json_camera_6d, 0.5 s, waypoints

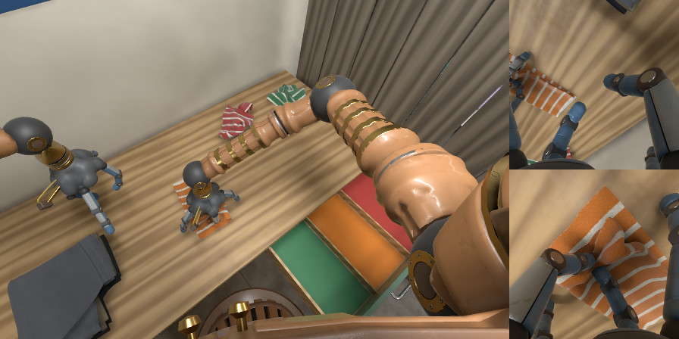R -166 167 957, 0 54 84, -55 -71 45, 1, tips 0 -12 177, 116 0 177, 1 8 174, -115 0 177. L -470 67 783, 6 49 87, -89 42 -18, 44, tips 0 32 179, 146 0 157, 0 -31 179, -146 0 157. Base. Head -15 57. Camera 1736, 0 -54 -84
{"right": {"position": [-0.166, 0.167, 0.957], "rotation": [-0.836, 0.460, -0.298, -0.548, -0.707, 0.447], "gripper": 0.001, "thumb": [0.000, -0.012, 0.177], "index": [0.116, 0.000, 0.177], "middle": [0.001, 0.008, 0.174], "ring": [-0.115, 0.000, 0.177]}, "left": {"position": [-0.470, 0.067, 0.783], "rotation": [0.454, 0.760, -0.465, -0.889, 0.423, -0.177], "gripper": 0.044, "thumb": [0.000, 0.032, 0.179], "index": [0.146, 0.000, 0.157], "middle": [0.000, -0.031, 0.179], "ring": [-0.146, 0.000, 0.157]}, "base": [0.000, 0.000, 0.000], "head": [-0.261, 0.995]}

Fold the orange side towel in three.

{"right": {"position": [-0.169, 0.164, 0.959], "rotation": [-0.836, 0.460, -0.297, -0.548, -0.707, 0.447], "gripper": 0.009, "thumb": [0.000, -0.017, 0.177], "index": [0.136, 0.000, 0.165], "middle": [0.000, 0.016, 0.177], "ring": [-0.134, 0.000, 0.166]}, "left": {"position": [-0.470, 0.067, 0.783], "rotation": [0.454, 0.760, -0.465, -0.889, 0.423, -0.177], "gripper": 0.044, "thumb": [0.000, 0.032, 0.179], "index": [0.146, 0.000, 0.158], "middle": [0.000, -0.032, 0.179], "ring": [-0.146, 0.000, 0.157]}, "base": [0.000, 0.000, 0.000], "head": [-0.262, 0.995]}
